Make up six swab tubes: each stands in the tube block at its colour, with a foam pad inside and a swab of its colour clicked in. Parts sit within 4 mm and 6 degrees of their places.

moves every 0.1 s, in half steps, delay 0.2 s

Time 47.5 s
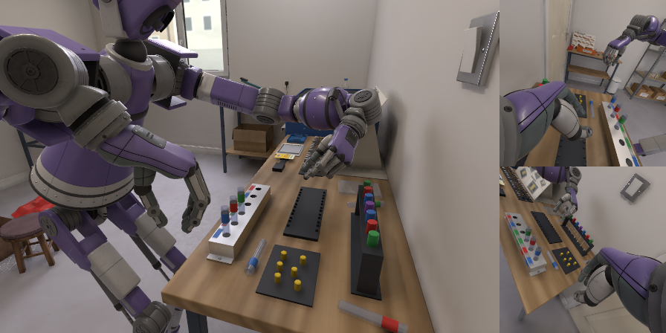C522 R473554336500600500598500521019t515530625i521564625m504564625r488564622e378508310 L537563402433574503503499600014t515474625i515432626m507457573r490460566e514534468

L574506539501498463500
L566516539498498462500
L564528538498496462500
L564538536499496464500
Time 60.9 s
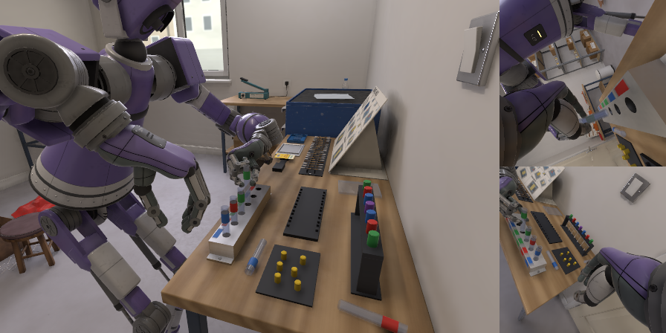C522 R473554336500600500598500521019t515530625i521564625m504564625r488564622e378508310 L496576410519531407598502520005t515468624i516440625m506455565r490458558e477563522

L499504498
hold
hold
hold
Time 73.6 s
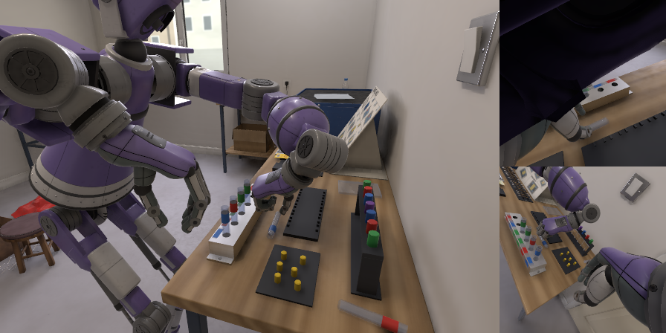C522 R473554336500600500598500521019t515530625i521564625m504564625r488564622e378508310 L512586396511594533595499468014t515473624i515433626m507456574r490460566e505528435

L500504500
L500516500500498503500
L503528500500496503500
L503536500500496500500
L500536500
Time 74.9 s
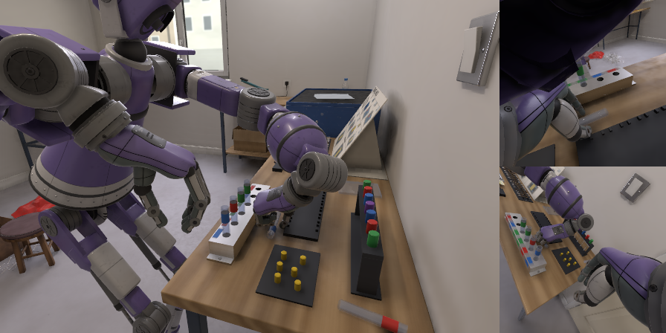C522 R473554336500600500598500521019t515530625i521564625m504564625r488564622e378508310 L513596396510594532596500471013t515473624i515433626m507456574r490460566e502534432

Lt500496500i500507500
Lt500496500i501507499
L500500500t500496500i501507499
L500488500498500501500t500498499
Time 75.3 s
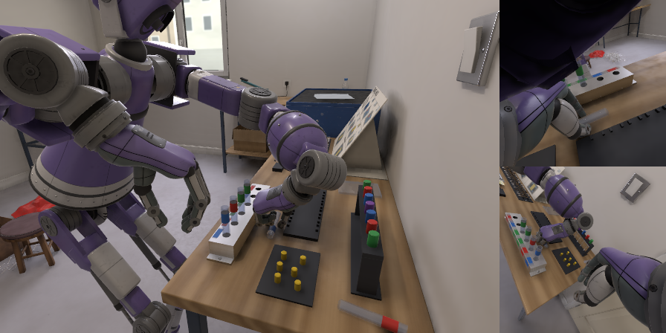C522 R473554336500600500598500521019t515530625i521564625m504564625r488564622e378508310 L512596396509595531596500471006t515469624i515440626m507456574r490460566e503534434

L500474500494500502500t501492497i502510497m500500498r500500498
L500466503483498504500t501489496i502511496m500500497r500500497e529476541
L502464506475498506500t501490497i501508497m500500497
L501460509467498509500t501489497i501509497m500500497r500500497
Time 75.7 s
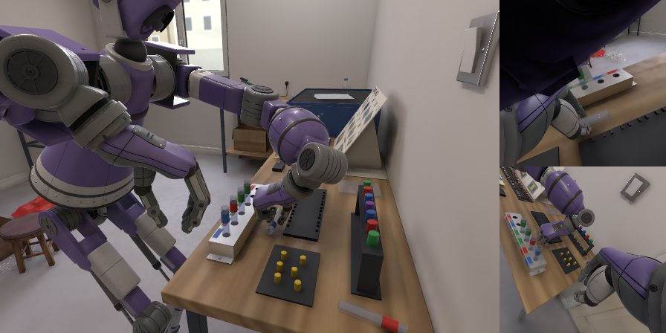C522 R473554336500600500598500521019t515530625i521564625m504564625r488564622e378508310 L512592395508597525596500471004t515469624i516442626m507456573r490460564e507531438

L500458510463496509500t502489497i502511496m500500497r500500497
L498458514463496509500t502487497i502513496m500500497
L497460517463498509500t502486496i502514495m500500497r500500497
L497460520461498510500m500500497
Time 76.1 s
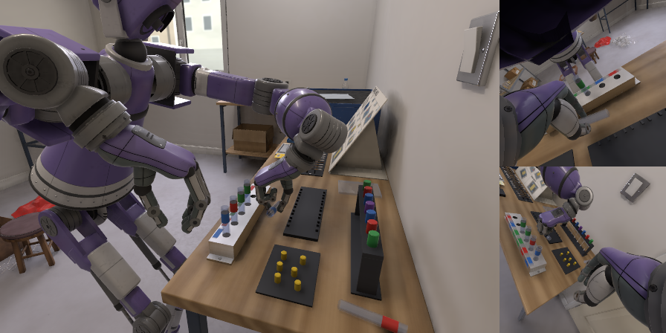C522 R473554336500600500598500521019t515530625i521564625m504564625r488564622e378508310 L512583397502600499596497473004t515468624i516442626m507456569r490460561e513528456

L495462521461496510500m500500497r500499497e510500584
L494464523463496509500m500500497
L492466527463498509500
L489470530461498510500m500500497r500499499
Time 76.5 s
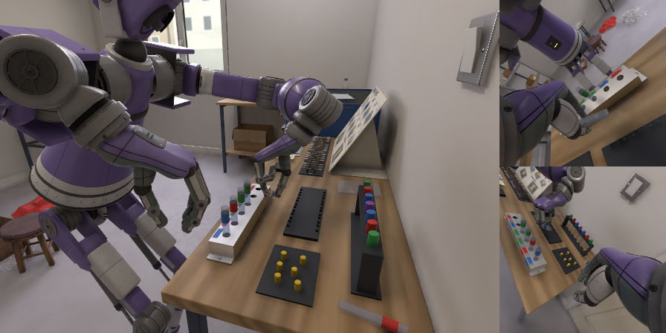C522 R473554336500600500598500521019t515530625i521564625m504564625r488564622e378508310 L511575400497596471597496477004t515468624i516442626m507456566r490459558e515529474

L489474532461498510500
L486476536462498512500
L485482538464498511500m500499499r500499499
L483488539463496509500
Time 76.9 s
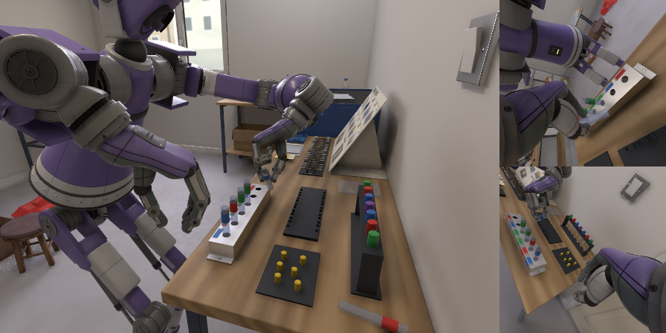C522 R473554336500600500598500521019t515530625i521564625m504564625r488564622e378508310 L508568406491583445598496479004t515468624i516442626m507456563r490458557e512533492

L483496542463496509500e462520581
L483504542463498509500
L483510542463498509500
L483520539463498509500
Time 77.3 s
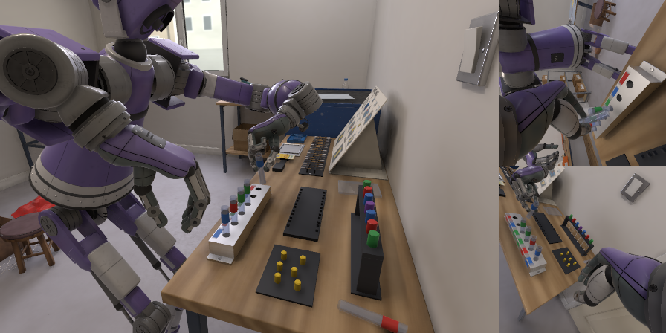C522 R473554336500600500598500521019t515530625i521564625m504564625r488564622e378508310 L504566414488563423598497483004t515468624i516442626m507455562r490457556e504538509

L484528533463498509500
L489532522466498507500t501490497i501509497e454542532
L495534513472498505500t501494498i501506498m500500501e462546515
L497532507483498504500r500500501e475538503
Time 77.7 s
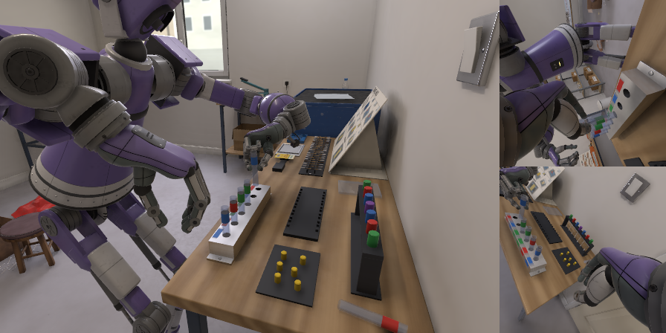C522 R473554336500600500598500521019t515530625i521564625m504564625r488564622e378508310 L501570420487539409599499485005t515468624i516442626m507455562r490457556e493546520

L498528501m500501502e486526498
L499516498
hold
hold
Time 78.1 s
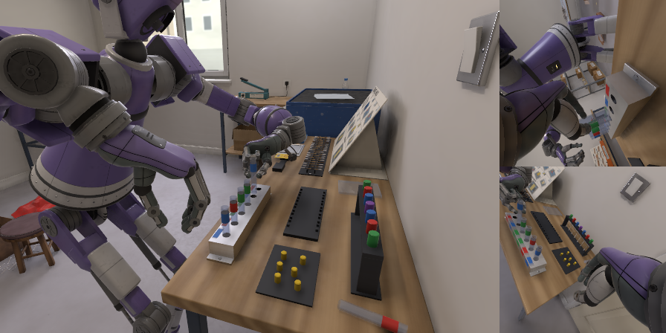C522 R473554336500600500598500521019t515530625i521564625m504564625r488564622e378508310 L500575421487532406599499486005t515468624i516441626m507456564r490457557e489552520

hold
L498500501
Le493510497
L498504501
L500508500
L500506500e495514493
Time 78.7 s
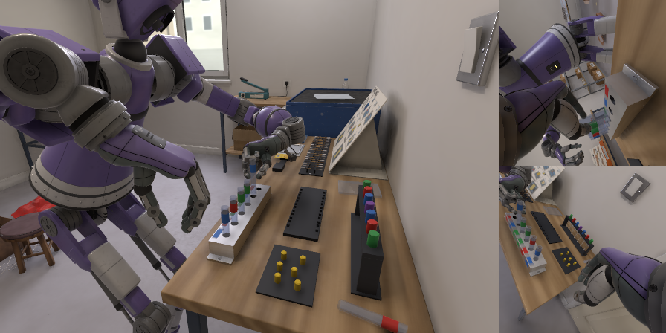C522 R473554336500600500598500521019t515530625i521564625m504564625r488564622e378508310 L500576421487532406599499486005t515468624i516441626m507456564r490457557e488553520

L500504500e493518493
L500504500e493516493
L500504500e495512493
L502506499
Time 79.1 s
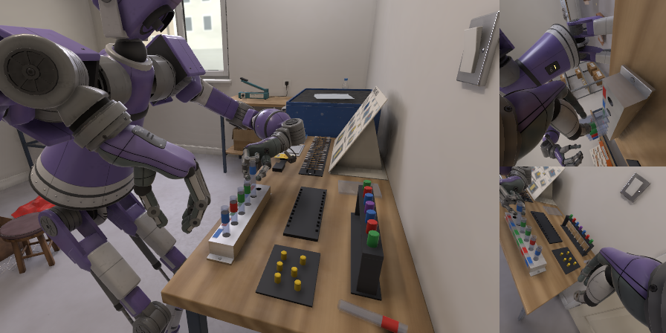C522 R473554336500600500598500521019t515530625i521564625m504564625r488564622e378508310 L500577421487532406599499486005t515468624i516441626m507456564r490457557e487556519

L502508499
L500508500
L498510501
L500510500
